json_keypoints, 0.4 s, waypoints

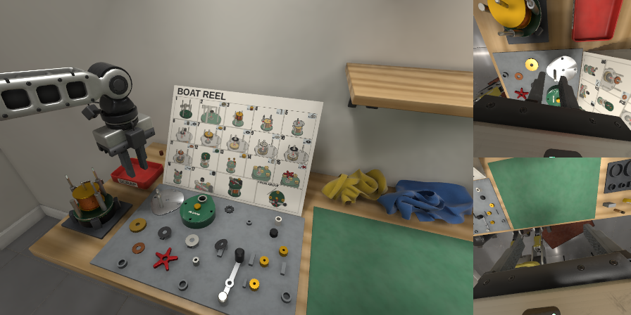R 370 -330 363, 0 0 -100, 0 -100 0, 110. L 498 354 136, 0 1 -100, 93 -36 0, 26. Base. Head 13 36. Camera 125 20 481, 79 18 -58, 23 -97 0
{"right": {"points": [369.7, -330.1, 482.5, 369.7, -265.1, 362.5, 369.7, -395.1, 362.5]}, "left": {"points": [498.4, 353.1, 256.2, 519.7, 345.6, 136.1, 476.8, 361.9, 136.2]}, "base": [0.0, 0.0, 0.000], "head": [0.229, 0.621]}

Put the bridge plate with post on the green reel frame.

{"right": {"points": [369.9, -330.1, 482.7, 369.9, -265.1, 362.7, 369.9, -395.1, 362.7]}, "left": {"points": [502.9, 319.2, 216.2, 525.4, 317.1, 96.2, 479.8, 321.2, 96.3]}, "base": [-0.1, 0.0, 0.000]}
